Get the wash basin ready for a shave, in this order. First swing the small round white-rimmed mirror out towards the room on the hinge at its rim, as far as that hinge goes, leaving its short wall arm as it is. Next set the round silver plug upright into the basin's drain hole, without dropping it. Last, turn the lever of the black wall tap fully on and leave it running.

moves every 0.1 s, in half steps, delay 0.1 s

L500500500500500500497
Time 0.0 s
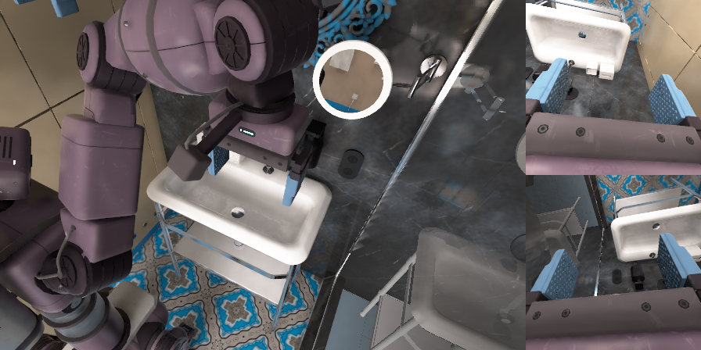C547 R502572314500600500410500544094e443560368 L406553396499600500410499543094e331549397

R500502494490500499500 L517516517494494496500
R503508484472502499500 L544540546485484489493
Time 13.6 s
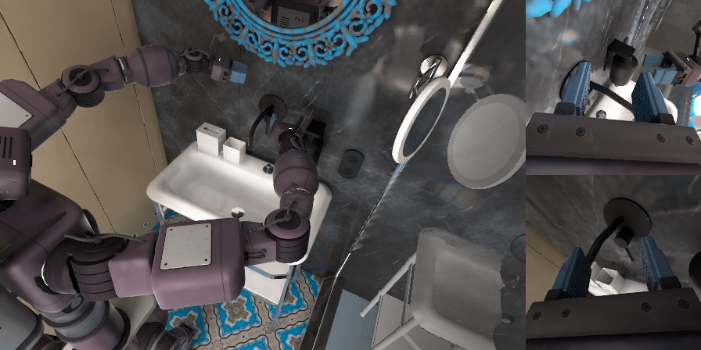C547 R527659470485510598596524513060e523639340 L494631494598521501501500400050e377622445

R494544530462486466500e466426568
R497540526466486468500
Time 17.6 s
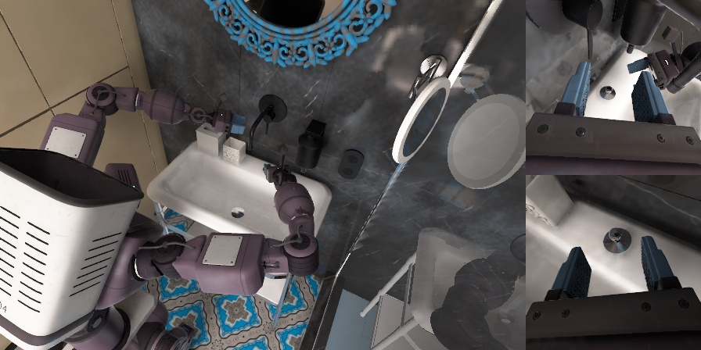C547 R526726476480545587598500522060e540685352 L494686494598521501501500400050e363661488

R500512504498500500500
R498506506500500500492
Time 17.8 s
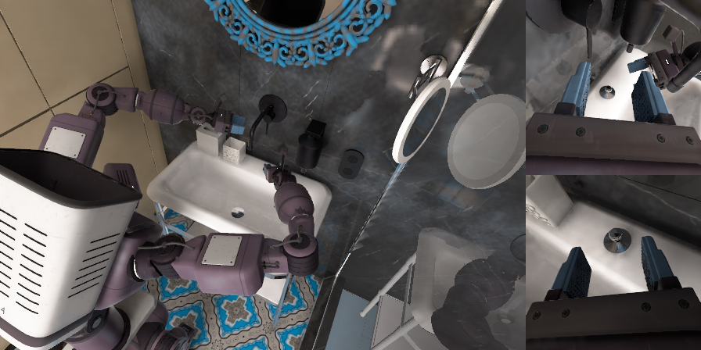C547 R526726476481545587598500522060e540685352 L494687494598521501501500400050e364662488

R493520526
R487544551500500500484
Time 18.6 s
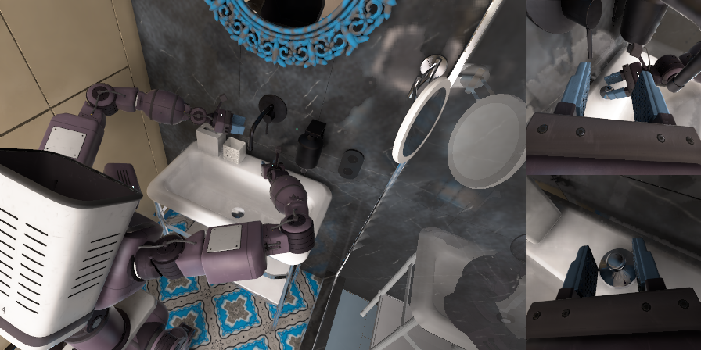C547 R522739492480545587598500522042e539688371 L494688494598521501501500400050e363662488

hold
R498498498500500500460 L500498498
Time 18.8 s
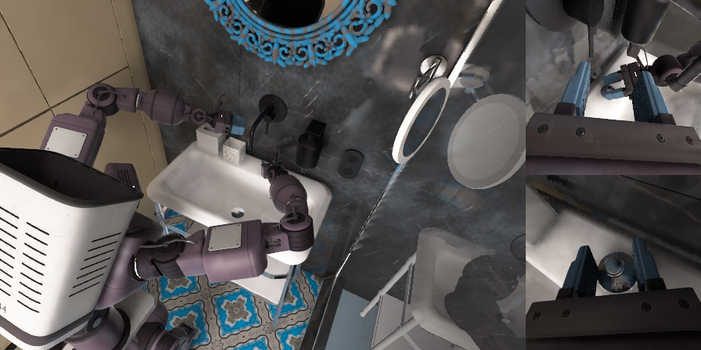C547 R523739494481545587598500522042e539688372 L494688495598521501501500400050e363662488

R500502500498500500460
R500504500500500500460
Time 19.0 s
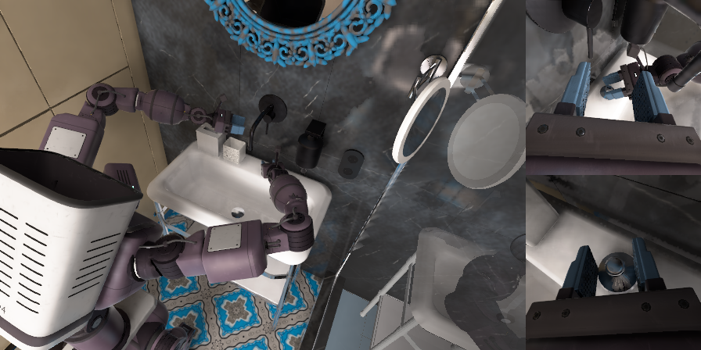C547 R522739493481545587598500522042e539688372 L494688494598521501501500400050e363662488

hold
R500500500500500500466
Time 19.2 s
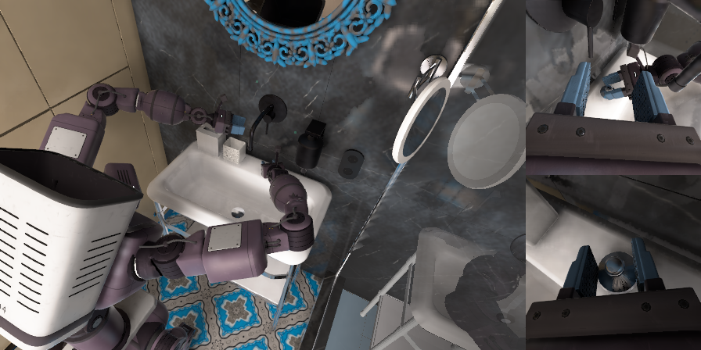C547 R523739493481545587598500522034e539688372 L494688495598521501501500400050e363662488

hold
R500498500
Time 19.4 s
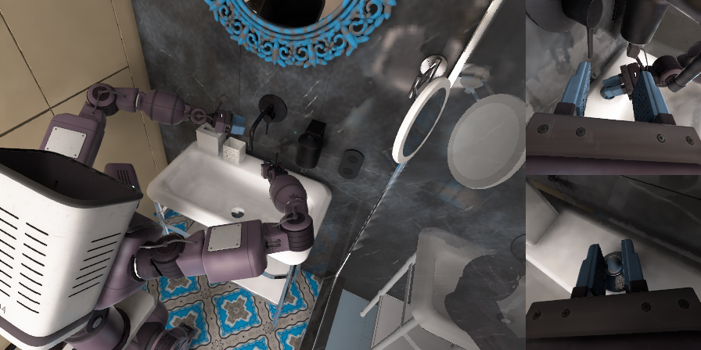C547 R523739493481545587598500522021e539688372 L494688494598521501501500400050e363662488

R500492492
R503486488
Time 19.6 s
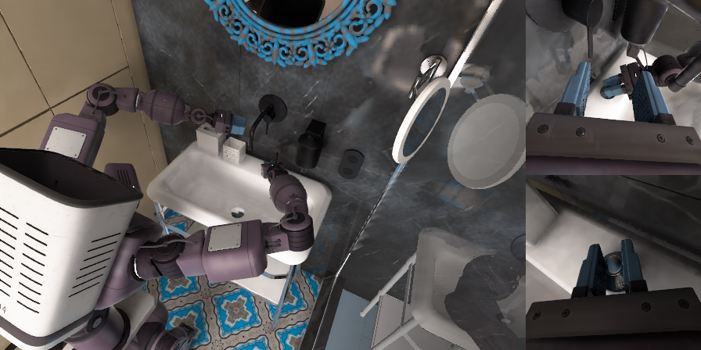C547 R523739493481545587598500522021e539688372 L494688494598521501501500400050e363662488

R503490490
hold
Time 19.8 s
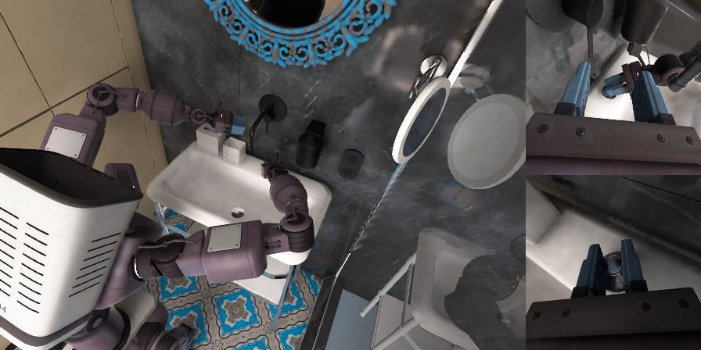C547 R523738492481545587598500522021e539687371 L494688494598521501501500400050e363662488

hold
hold
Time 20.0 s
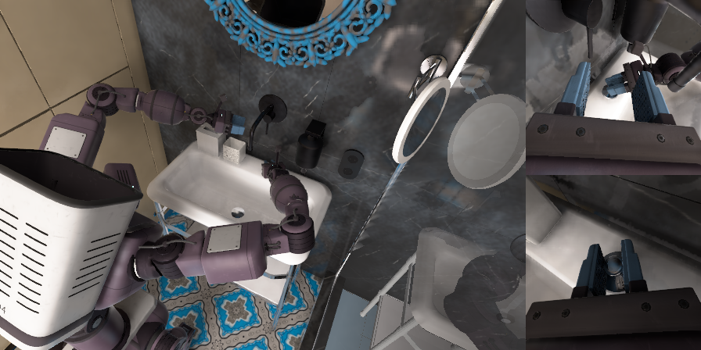C547 R523737492481545587598500522021e539687370 L494688494598521501501500400050e363662488

R508486468
R511478437498498500500
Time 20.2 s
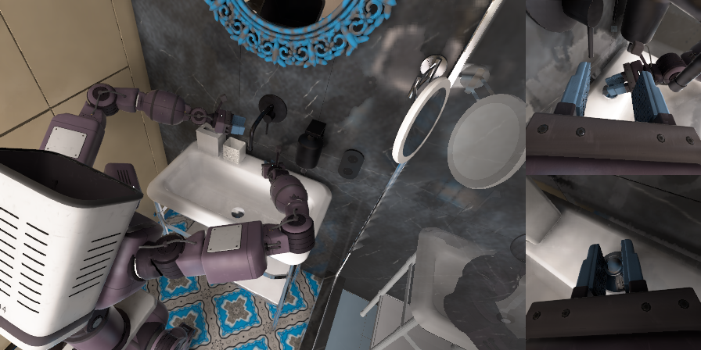C547 R523737492481545587598500522021e539687370 L494688495598521501501500400050e363662488

R498482426494488498500
R475494439490476495500
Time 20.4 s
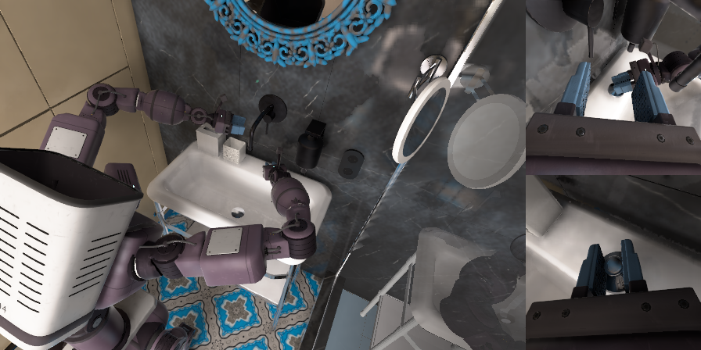C547 R524735485480546587598500522021e540687363 L494688495598521501501500400050e363662488

R462506452488470493500
R456508460488468493500 L502502500
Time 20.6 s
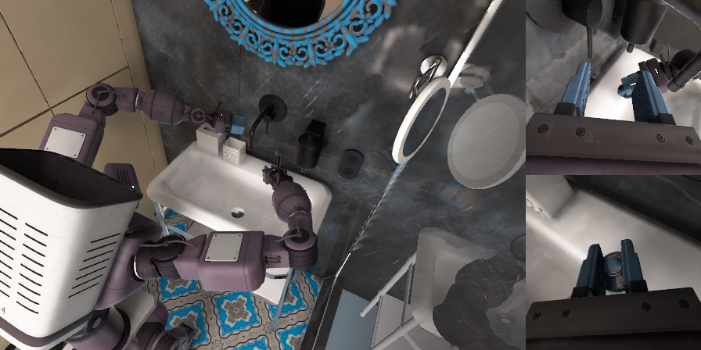C547 R522734478475549583596499529021e541688357 L494688494598521501501500400050e363662488

R454506462488466493500
R454508462486466493500
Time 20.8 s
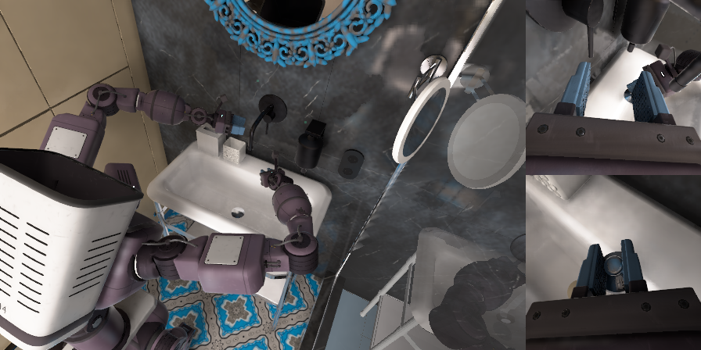C547 R518735474467553578592499540021e541689354 L494688494598521501501500400050e364662488

R458512462486466493500
R458514464488466493500
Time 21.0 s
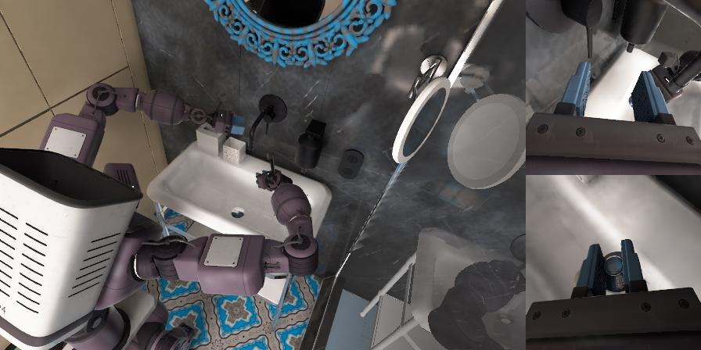C547 R513736470459558571586498551021e541689353 L494688494598521501501500400050e363662488

R458518466492466498500
R460528470496466500500
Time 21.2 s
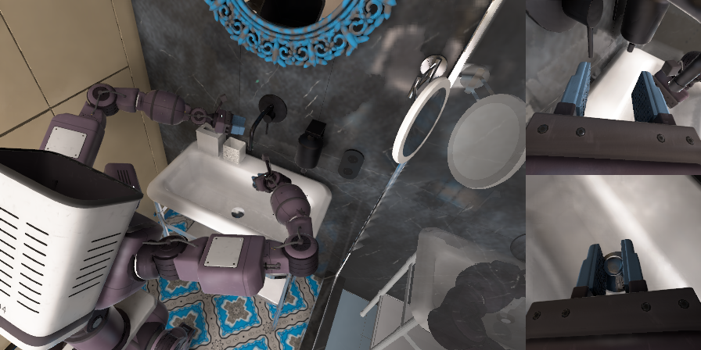C547 R508737466452562562579499562021e541689353 L494688495598521501501500400050e363662488

R463538478500466504500
R467546484504466508500
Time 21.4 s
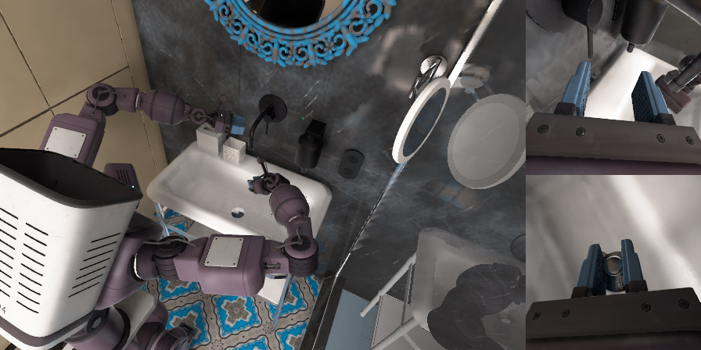C547 R504740463445563555570500571021e541690354 L494688494598521501501500400050e363662488

R469548486505466512500
R471548484507468512500e503526528
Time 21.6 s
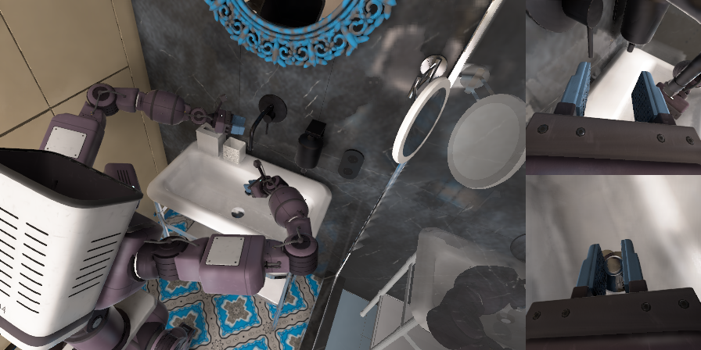C547 R500744461436560548561501579021e541693356 L494688495598521501501500400050e363662488

R471548486507468512500
R471548486507468512500
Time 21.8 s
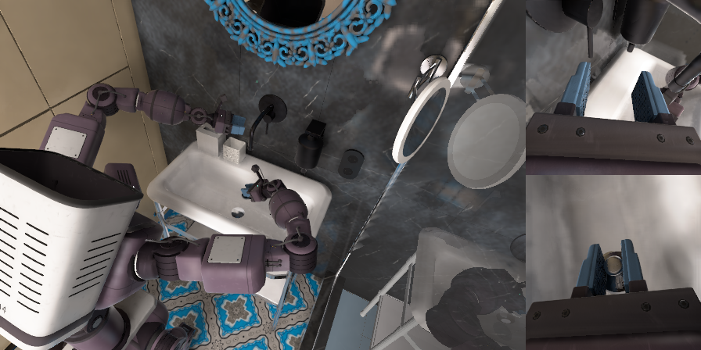C547 R497749459428556541551502586021e542696359 L494688494598521501501500400050e363662488

R471550486507468512500
R473552487507470512500
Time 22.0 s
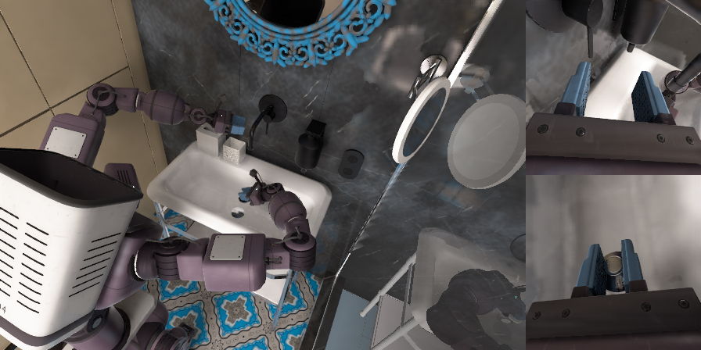C547 R494754458421551534540501592021e542699362 L494688495598521501501500400050e363662488

R474566495504482508500
R480580503
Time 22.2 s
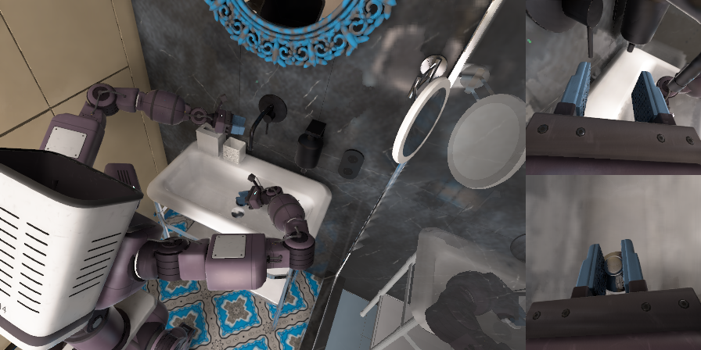C547 R491760456415547526529500596021e542704366 L494688494598521501501500400050e363662488

R486576505e495536528
R492560506
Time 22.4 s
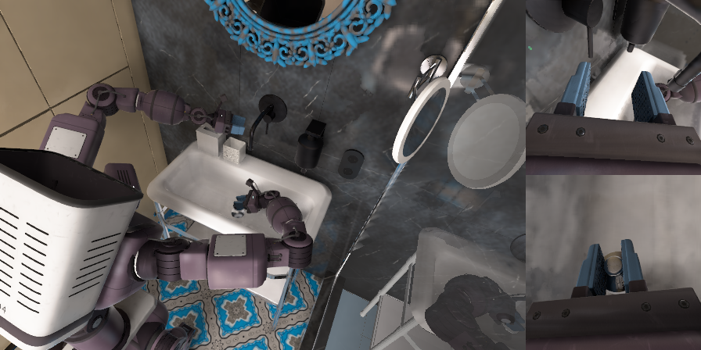C547 R488768457414545524527501596021e542709369 L494688494598521501501500400050e363662488

R496540502
R498530500
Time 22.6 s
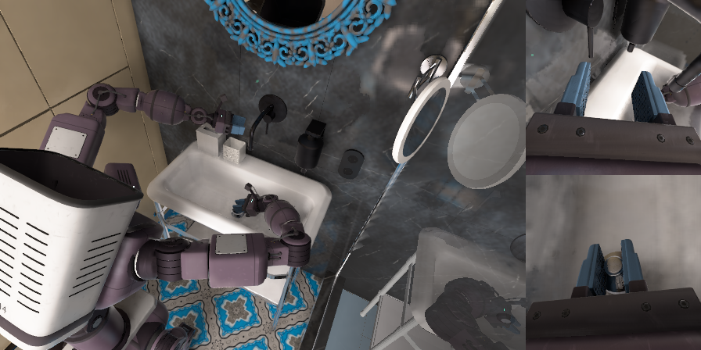C547 R487775457414545524527500596021e541712372 L494688495598521501501500400050e363662488

R500516500
R500506500
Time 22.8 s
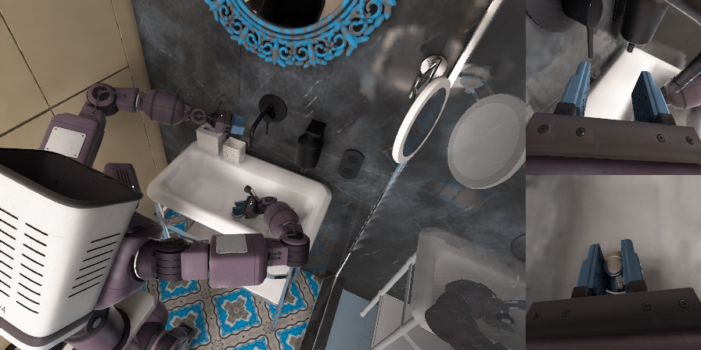C547 R487778457414545524527500596021e541714372 L494688494598521501501500400050e363662488

hold
hold
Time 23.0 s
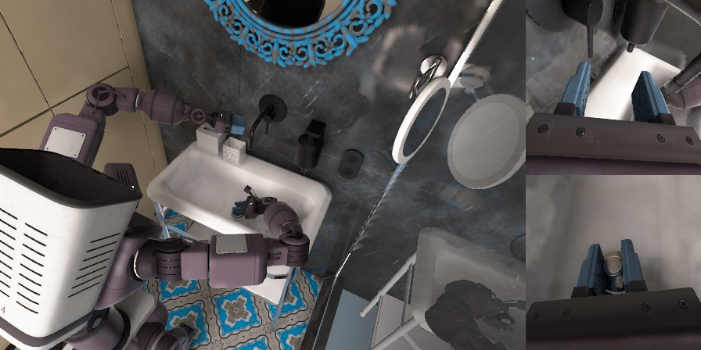C547 R487778457414545524527500596021e541714372 L494688494598521501501500400050e363662488

R500506498500498498524
hold
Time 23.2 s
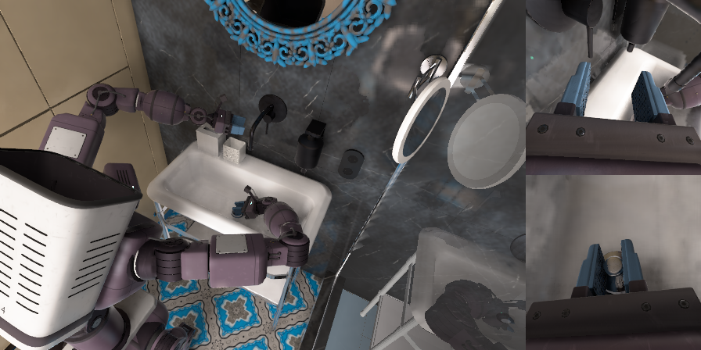C547 R487778457414545524527500596021e541714372 L494688494598521501501500400050e364662488

R502506498500500500500
hold
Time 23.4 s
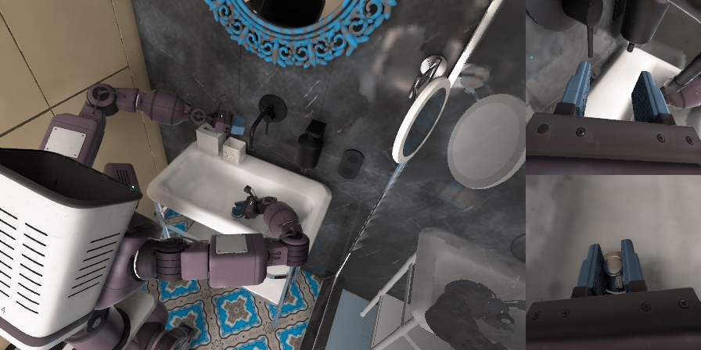C547 R487778457414545523526500596021e541714373 L494688494598521501501500400050e364662488

hold
hold
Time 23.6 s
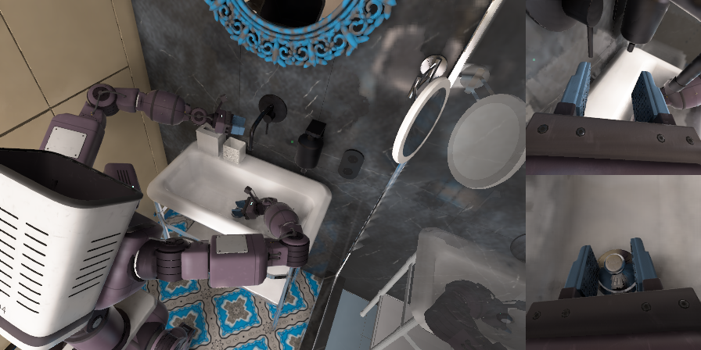C547 R487779457414545524527500596045e541715372 L494688495598521501501500400050e364662488

R500494500
R504470500
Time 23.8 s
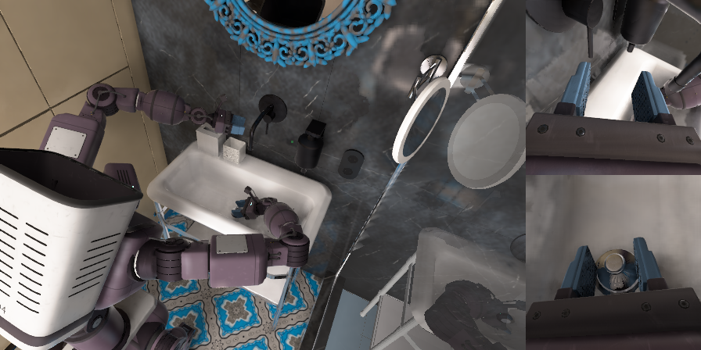C547 R487779457414545524527500596045e541715372 L494688494598521501501500400050e363662488

R512442497
R522422491502500504500
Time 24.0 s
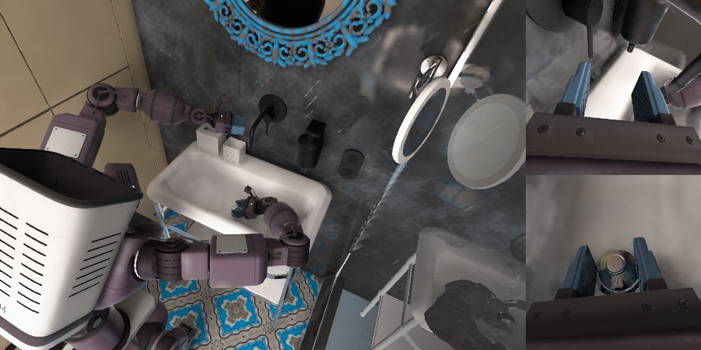C547 R488777457414545524527500596045e541714372 L494688495598521501501500400050e363662488

R531418488503500512500e506462468 L502500502
R539416486505500516500e504464466 L515508513
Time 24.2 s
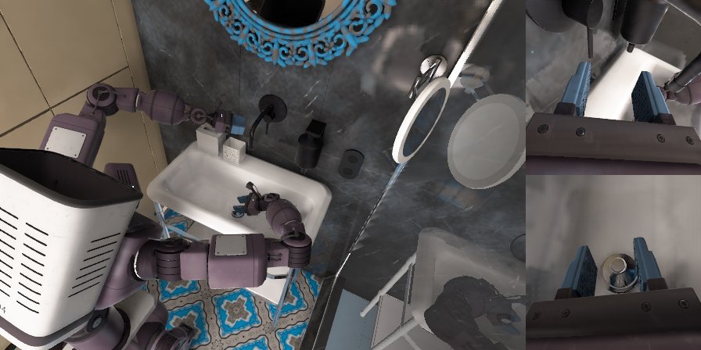C547 R490768456414544524527500596045e542709368 L494688494598521501501500400050e363662488

R543414484505500518500 L531516526
R545410480505498520500 L536516530
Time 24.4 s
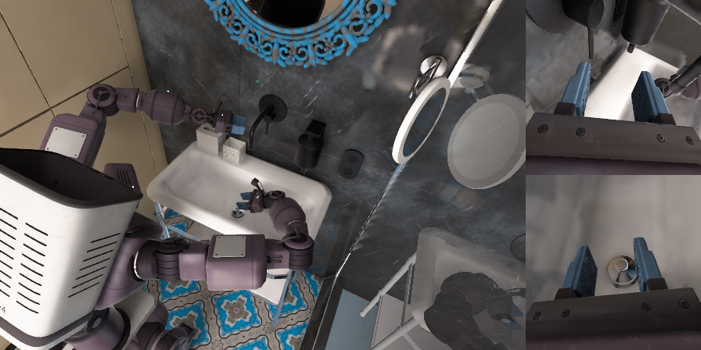C547 R494760455411539525527500596045e542705365 L495689496598521501501500400050e365663489

R545410480505498520500 L536516530
R543410482505500520500 L536516532
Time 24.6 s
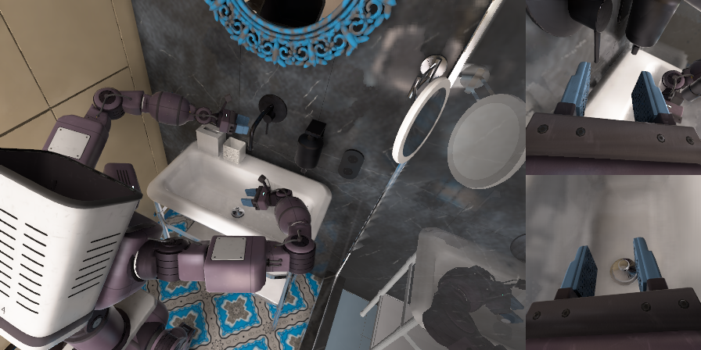C547 R497752453409534526527500596045e542703361 L498690498598521501501500400050e368667490

R541416482505500520500 L534514530
R527448487 L521510517
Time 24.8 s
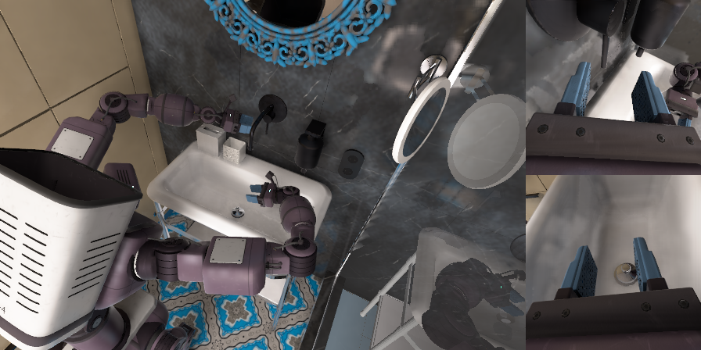C547 R503740451407525526527500596045e542700357 L503692502598521501501500400050e372672490

R510482497 L508504506
R500498500500500502500
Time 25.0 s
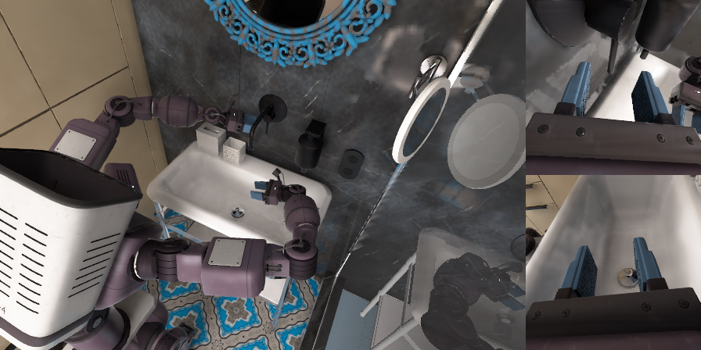C547 R506734449406520526527500596045e542698355 L506693504598521501501500400050e375675490

hold
hold
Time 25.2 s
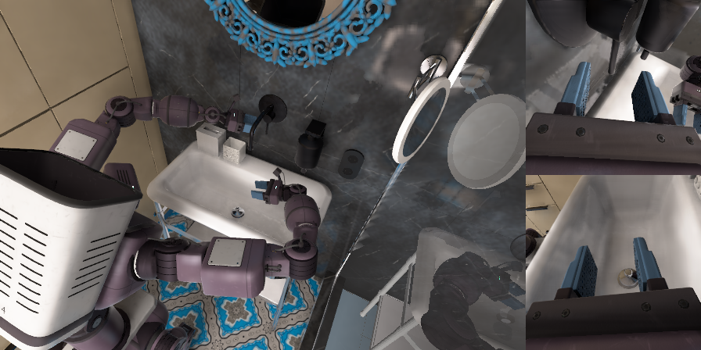C547 R507733449405519526527500596045e542698355 L506693504598521501501500400050e375675490

hold
hold
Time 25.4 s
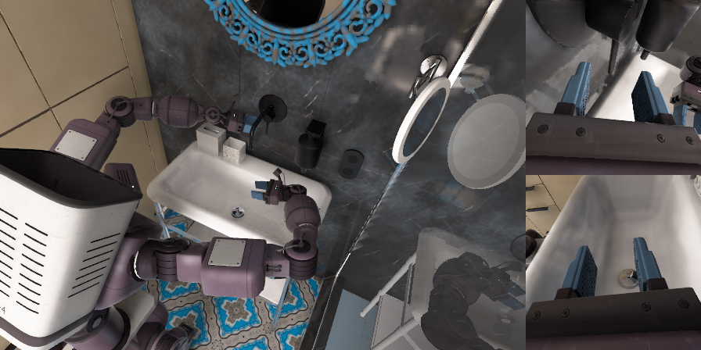C547 R507734449405519526527500596045e542698355 L506693504598521501501500400050e375675490

hold
R498502502
hold
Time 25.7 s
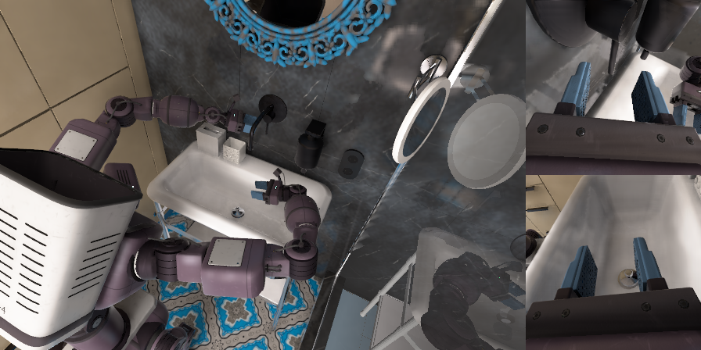C547 R507734449405519526527500596045e542698355 L506693504598521501501500400050e375675490

hold
hold
L540520500500508492484
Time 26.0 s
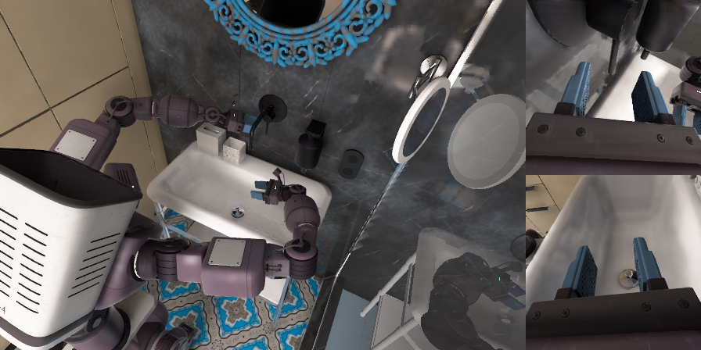C547 R506734449405519526527500596045e542699355 L506693504598521501501500400050e375675490

L576540504499514486476
L584552506497510490500e585610482
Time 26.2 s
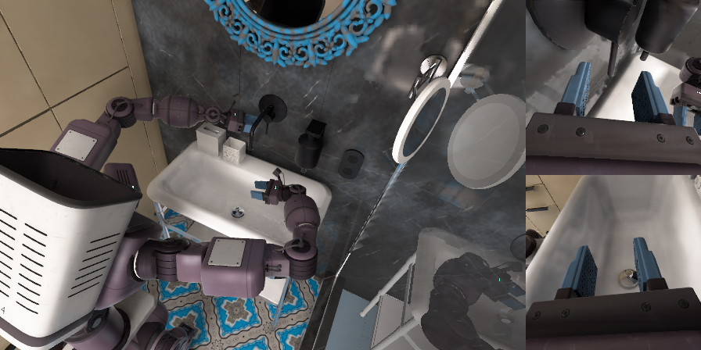C547 R506733449405519526527500596045e542698355 L509693504598518499498501400050e378680490

R502500502 L564528505
L532498494
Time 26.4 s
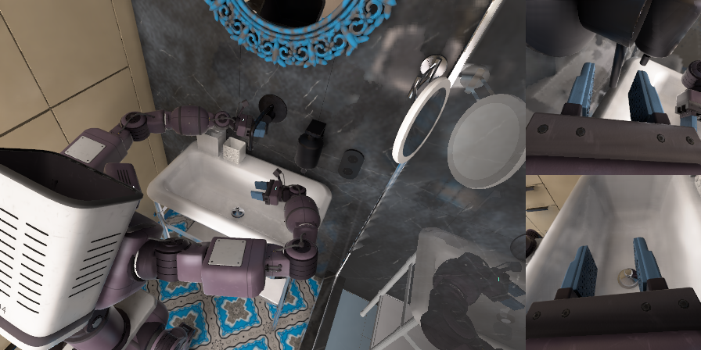C547 R506735450405519526527501596045e542699355 L518700505599515494494499400035e387693489

hold
R500508504 L502508504
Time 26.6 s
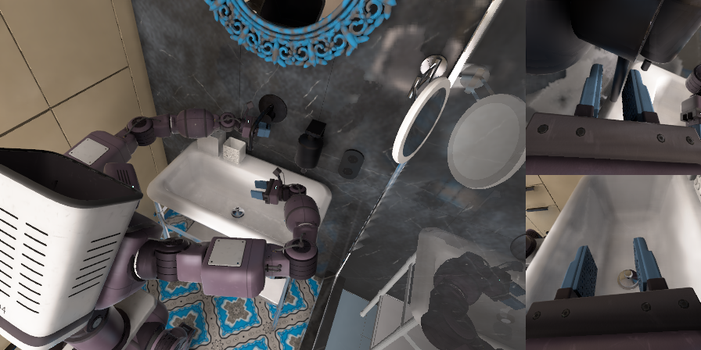C547 R506733449405519526527500596045e542698355 L522699504599514494494500400026e392695486

L502506504500500500482
hold
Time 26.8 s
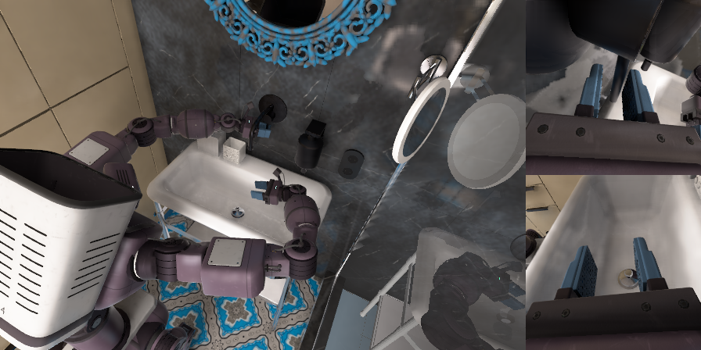C547 R506734450405519526527501596045e542699355 L522701504599514494494499400026e392695486

R500496496 L500494498
hold
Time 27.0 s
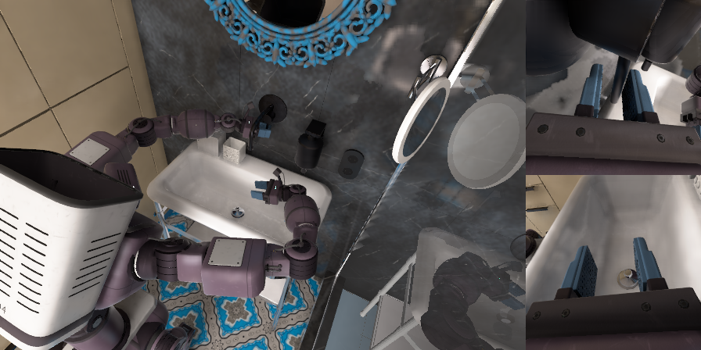C547 R506734450405519526527500596045e542699355 L522700504599514494494500400026e392695486

hold
R500500502
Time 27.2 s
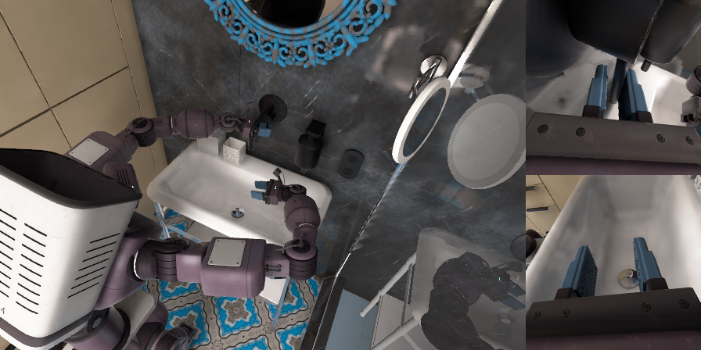C547 R506734449405519526527500596045e542699355 L522700503599514493493500400011e392695486

L500502504
L494502508506500506500
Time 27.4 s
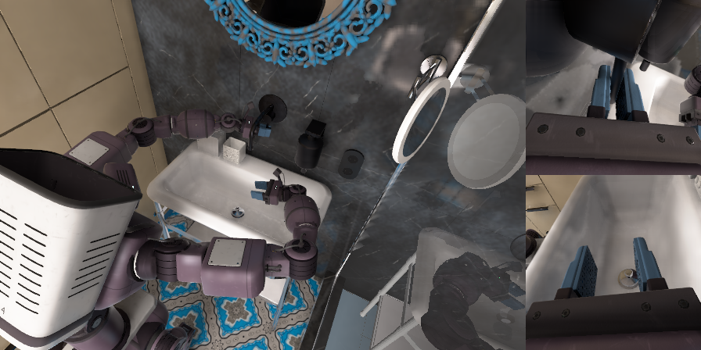C547 R506734449405519526527500596045e542699355 L522700504599514493493499400011e392695486

L485500511509500513500
R500500500 L475498515513500521500
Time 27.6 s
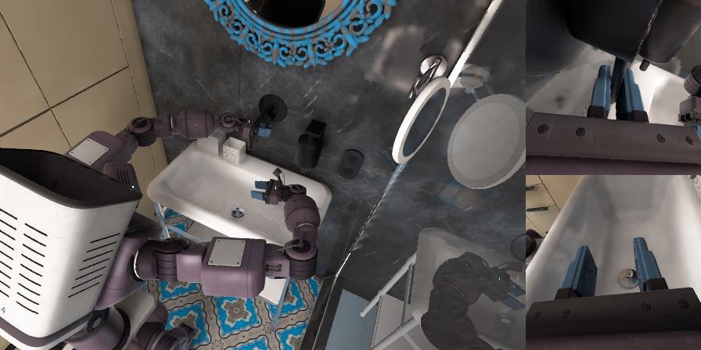C547 R506734449405519526527500596045e542699355 L522700504599516493493499400011e392694486

L467494518517498527500
L463488520518498531500
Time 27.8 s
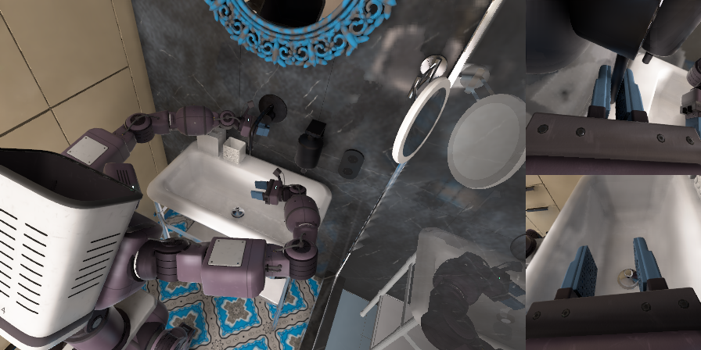C547 R506734449405519526527500596045e542699355 L520700504598521493493501400010e391689486

L459482522518500531500
L459474522516500533500
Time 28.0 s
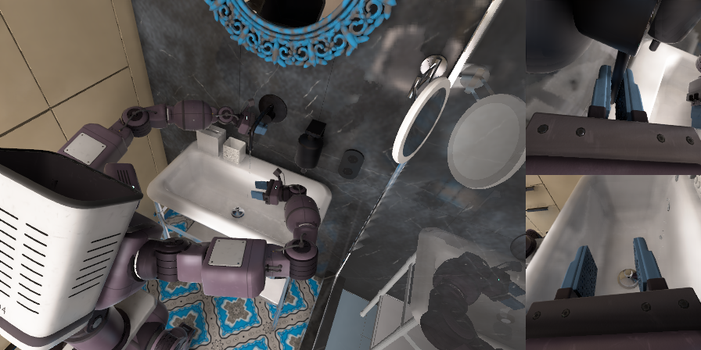C547 R507734449405519526527500596045e542699355 L516700506594535496492508401010e389680485

L461468522514498533500
L467464518512496531500
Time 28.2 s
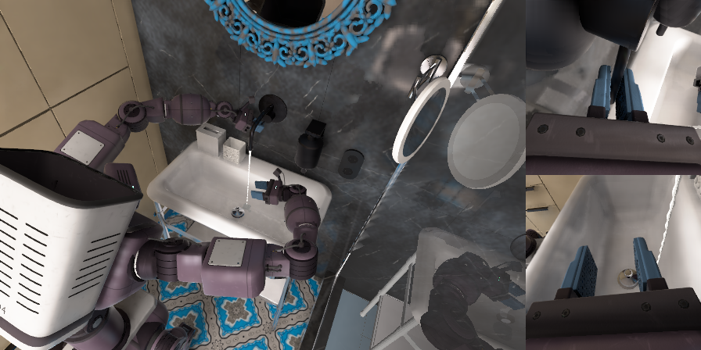C547 R506734449405519526527500596045e542699355 L513698508589546498490514402011e389673483

L473462517511496527500
L479462513509496522500
